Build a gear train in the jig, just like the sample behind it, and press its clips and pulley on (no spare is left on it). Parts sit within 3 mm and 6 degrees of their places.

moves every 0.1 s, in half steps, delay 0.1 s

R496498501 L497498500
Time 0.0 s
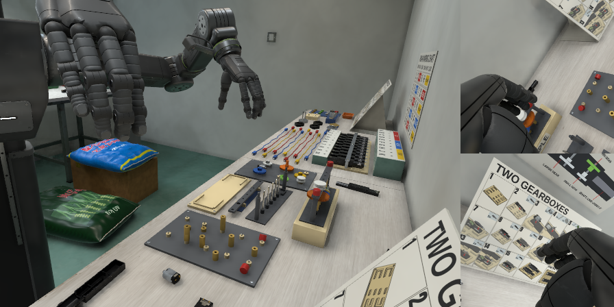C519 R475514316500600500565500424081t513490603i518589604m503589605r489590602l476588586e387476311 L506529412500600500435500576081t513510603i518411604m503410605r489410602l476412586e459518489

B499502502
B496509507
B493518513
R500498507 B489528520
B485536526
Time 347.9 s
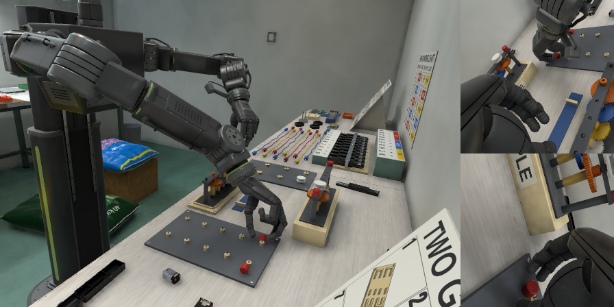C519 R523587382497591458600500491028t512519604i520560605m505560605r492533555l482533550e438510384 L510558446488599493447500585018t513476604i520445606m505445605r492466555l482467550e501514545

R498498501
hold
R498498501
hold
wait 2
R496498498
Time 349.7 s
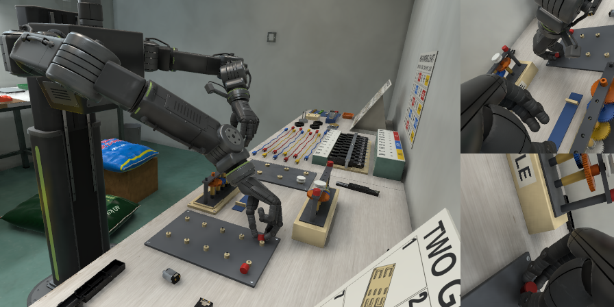C519 R523587382496591458600500491010t513526605i521548606m505549606r492533555l482533550e438510384 L510558446488599493447500585018t513476604i520445606m505445605r492466555l482467550e501514545

Rr500500497l500500498
Rm500498499l501500498
Rt501506499l501500498
Rr500500498l500500498
Rm500496499
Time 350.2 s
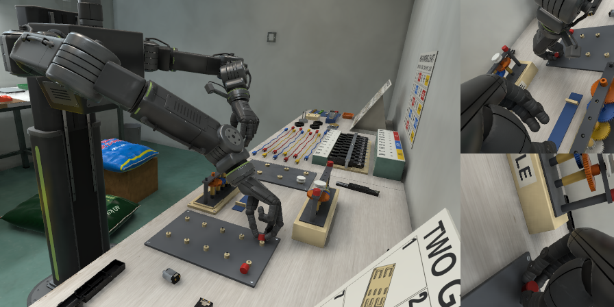C519 R523587382496591458600500491008t512528604i521547606m506551605r492533552l483533548e438510384 L510558446488599493447500585018t513476604i520445606m505445605r492466555l482467550e501514545

R497496500
R498492501
R498488501m499497499r499501499l500501499
R500484503
R498482504
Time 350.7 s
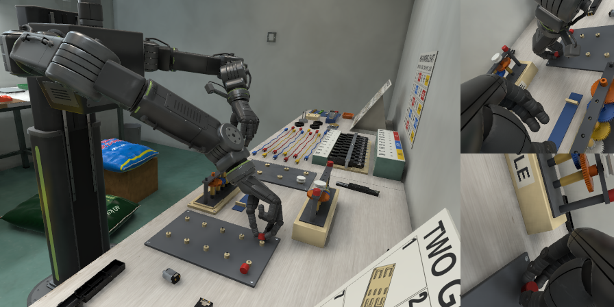C519 R523586382496591458600500491008t512528605i521547606m505550606r492534551l482533546e438509384 L510558446488599493447500585018t513476604i520445606m505445605r492466555l482467550e501514545

R498482504
R497486502
R498490501
hold
hold
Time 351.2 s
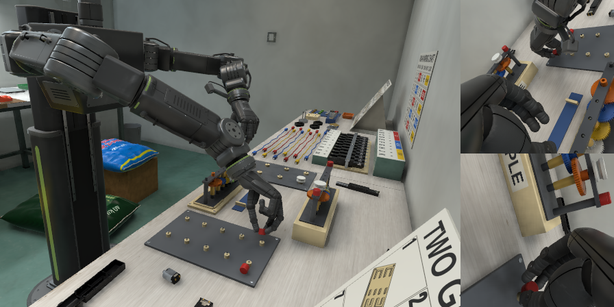C519 R523584383496591458600500491008t512528605i521547606m505550606r491534550l482534546e438507383 L510558446488599493447500585018t513476604i520445606m505445605r492466555l482467550e501514545

hold
R497500500504502499500
R497500500512504499500
R497502500522508496500
R497504502531512495500
R497504502537516493500
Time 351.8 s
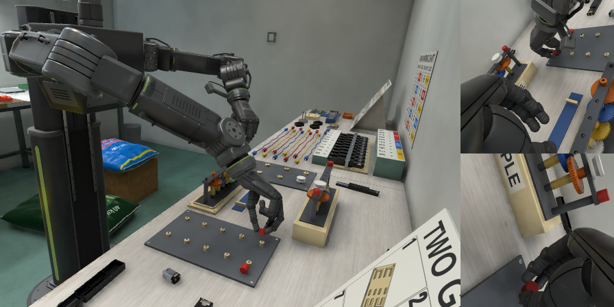C519 R523584383496593464599500489008t513528605i521547606m505550606r491534550l482534546e437508383 L510558446488599493447500585018t513476604i520445606m505445605r492466555l482467550e501514545

R495506504541516492500
R495506504541516492500
R495506504541516492500
R497504502534514492500
R496504501526512495500
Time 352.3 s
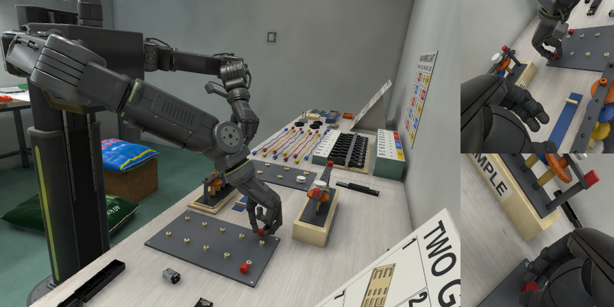C519 R523586384498600490598500478008t513528605i521547606m505550606r491534550l482534546e434510379 L510558446488599493447500585018t513476604i520445606m505445605r492466555l482467550e501514545

R496504501
R497504502509504498500
R497506502
R497506502502500499500
R497506500
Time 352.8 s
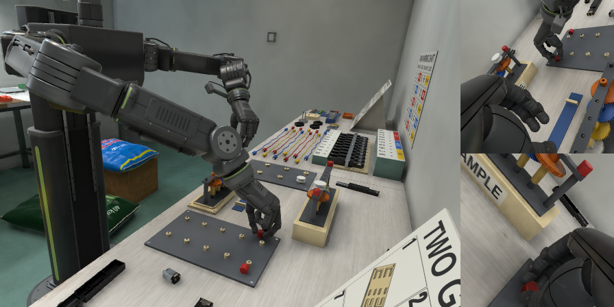C519 R523587385499600500596501474008t513528605i521546606m505550606r491534550l482534546e432512378 L510558446488599493447500585018t513476604i520445606m505445605r492466555l482467550e501514545

R497504500
hold
hold
hold
hold
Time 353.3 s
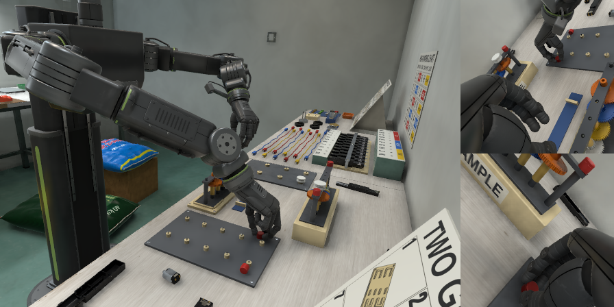C519 R523588385500600500597500474008t513528605i521546606m505550606r491534550l482534546e432513378 L510558446488599493447500585018t513476604i520445606m505445605r492466555l482467550e501514545

R497500502
hold
hold
R497500502
hold
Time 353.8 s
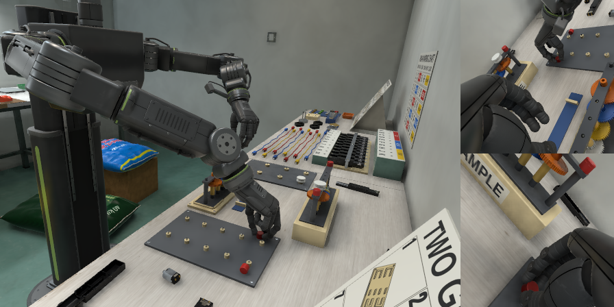C519 R522588385500600500597500474008t513528605i521546606m505550606r491534550l482534546e432513378 L510558446488599493447500585018t513476604i520445606m505445605r492466555l482467550e501514545

hold
Rt501505499i499498500
Rt500502500i500499500m500499500
Rt500499500i500501500m500501500
Rt500499500m500501500
Rt500498500i500502500m500502500
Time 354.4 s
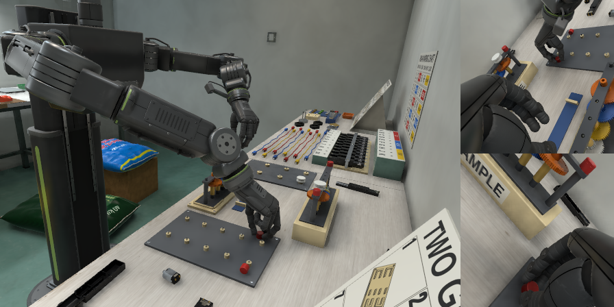C519 R522588385500600500597500474010t512527605i521547606m505551606r491534550l482534546e432513378 L510558446488599493447500585018t513476604i520445606m505445605r492466555l482467550e501514545

Rt500497500i500503500m500503500
R498498501t500495500i500508500m500506500r500500501l500500501
Ri500508500m500504500r500500502
Rt500498500r500499503l500500501
Ri499502500l500500501
Rr500500502l500500501
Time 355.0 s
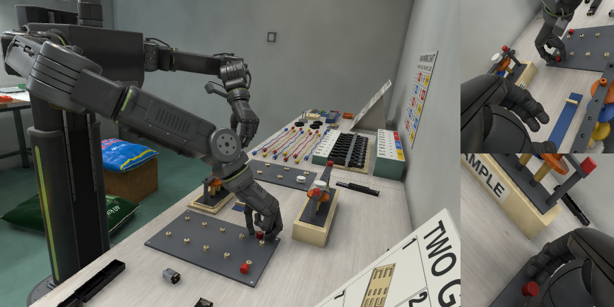C519 R522588385500600500597500474022t512522605i521556606m505557606r491534552l481534547e432513378 L510558446488599493447500585018t513476604i520445606m505445605r492466555l482467550e501514545

Rr500500502l500500501
Rl500500501
R497500500
R497502500r500500501l501500501
Rl501499502
Rl501500501
Rt500501499l500500501
Ri500500499l500500501
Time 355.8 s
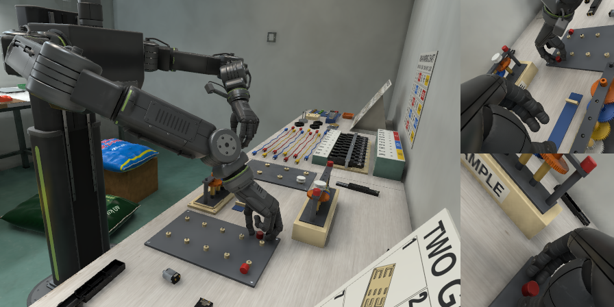C519 R523588385500600500597500474021t512523604i520556606m505556606r491533556l482533550e432513378 L510558446488599493447500585018t513476604i520445606m505445605r492466555l482467550e501514545

Rm501500499
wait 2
R496498501
R496498498t500501500i500499500m500498500
Rt500504500i500497500m500496500
hold
Ri500497500m500496500
Rt500503500i500497500m500496500
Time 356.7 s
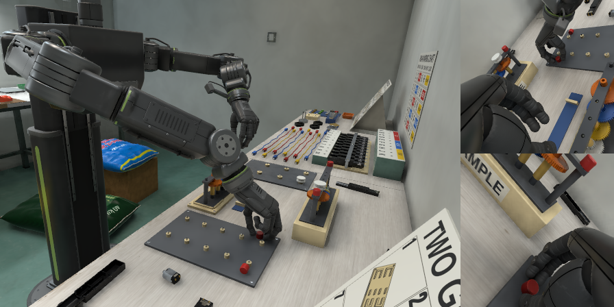C519 R522588384500600500597500474015t512526604i520554605m506553605r491533556l482533550e432513378 L510558446488599493447500585018t513476604i520445606m505445605r492466555l482467550e501514545

Rt500503500i500497500m500496500
Ri500496500m500495500
Rt500498500i500496500m500501500
Rt500501500i500501500m499499500
Rt501507499i500500499m499498499r500501499l500500499
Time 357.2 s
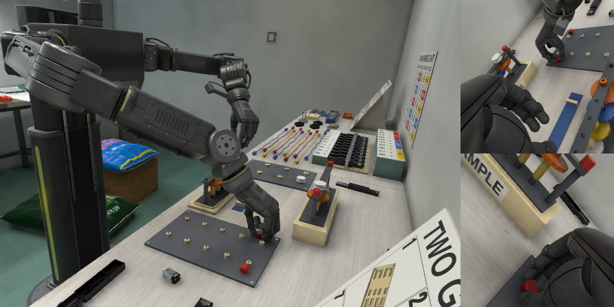C519 R522588384500600500597500474011t512527605i520550605m506550606r491533556l482533550e432513378 L510558446488599493447500585018t513476604i520445606m505445605r492466555l482467550e501514545

Rt501509498m500496499r500500497l500500498
Rt501505499m500498499
Ri499497500m500497499r500500498l501500498
R497498502t500504499m500496499r500501498l501500498
R497494502
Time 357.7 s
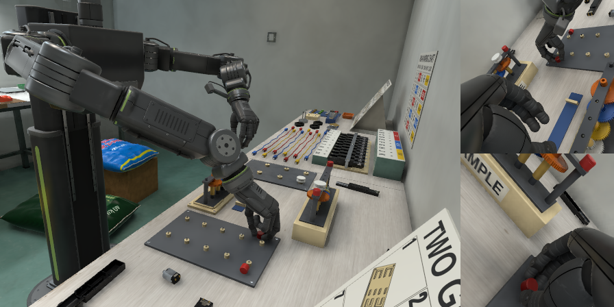C519 R522588384500600500597500474009t513529604i520551605m505550605r491533553l482533548e432513378 L510558446488599493447500585018t513476604i520445606m505445605r492466555l482467550e501514545

R498490501r500501498l500500498
R498484501i500497499
R498480501t499506498r500501498
R498482501l500501499
hold
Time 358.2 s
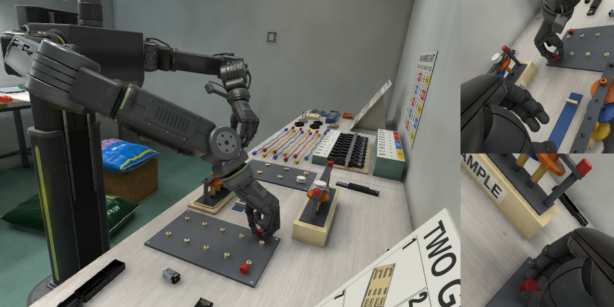C519 R522587384500600500597500474009t513528605i520550605m506549606r492535550l482533546e432512377 L510558446488599493447500585018t513476604i520445606m505445605r492466555l482467550e501514545

Rt500506498
hold
Rt501506498m499496498
Rr500500499l500500499
R497498502t501507498
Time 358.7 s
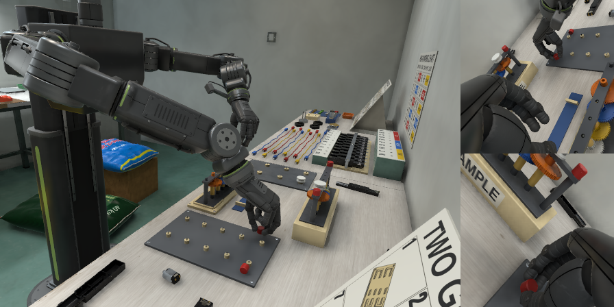C519 R522585384500600500597500474009t512528604i520550605m505549606r492535549l482534545e431512377 L510558446488599493447500585018t513476604i520445606m505445605r492466555l482467550e501514545

R497494502i499497499m500497498
R494490502
R491482502
R488474504
R485464506
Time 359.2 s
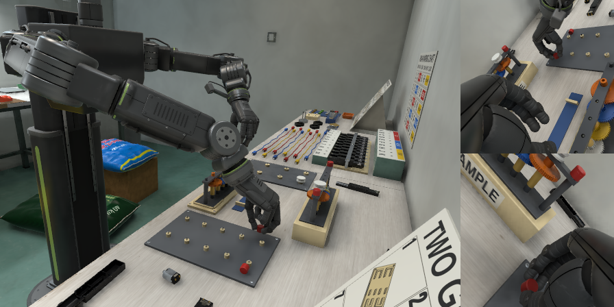C519 R522584385500600500597500474009t513528604i520550605m505549605r492535549l482534544e431511377 L510558446488599493447500585018t513476604i520445606m505445605r492466555l482467550e501514545

R480456510
R475446516500498500500
R469444523
R464448529500494500500
R459456535500492500500
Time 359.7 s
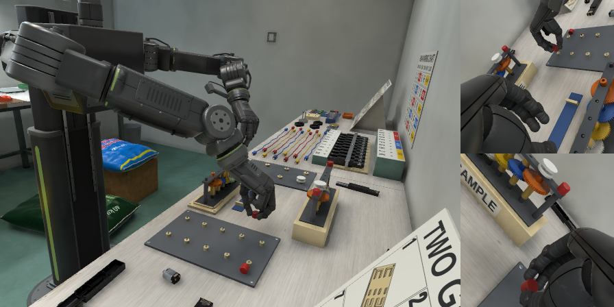C519 R519576386500600500597500475009t513528604i520550605m505549605r492535549l482534544e427506374 L510558446488599493447500585018t513476604i520445606m505445605r492466555l482467550e501514545

R455464543500488500500
R451470551501486502500
R450474554501484502500
R450476557501484502500e477478489
R450476557500484500500t499507498m500497499
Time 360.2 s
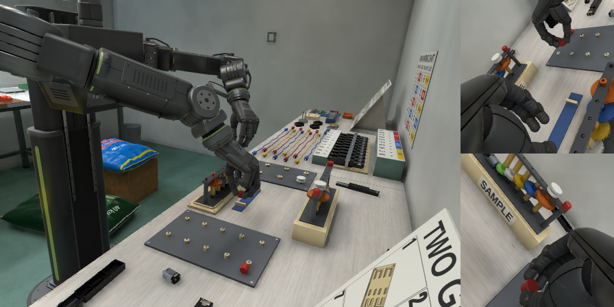C519 R510569394500600500598500482009t513528604i520550605m505549605r492535549l482534544e421501370 L510558446488599493447500585018t513476604i520445606m505445605r492466555l482467550e501514545

R447476556500484500500
R449478555500486500500
R449482555501486502500
R447488554501490502500
R446494555501492502500
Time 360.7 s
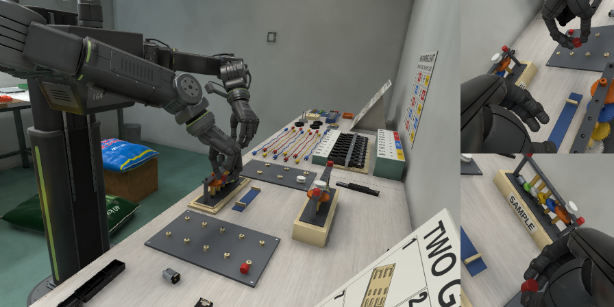C519 R501565405501600499600499491009t512528604i520550605m505549605r492535549l482534544e417497368 L510558446488599493447500585018t513476604i520445606m505445605r492466555l482467550e501515545

R449500552
R456506548
R467514536
R477518527
R488520514
